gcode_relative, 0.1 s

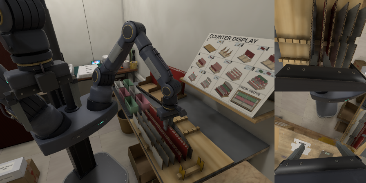R 407 -181 378, 0 0 -100, 0 100 0, 110. L 498 249 79, 0 0 -100, -45 -89 0, 15. Base. Camera 759 -250 585, -60 64 -47, 75 67 -4

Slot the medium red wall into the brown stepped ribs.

T2 G91 G1 X-0.7 Y-0.4 Z-0.2 A-0.3 B-0.3 C0.0 S0.1
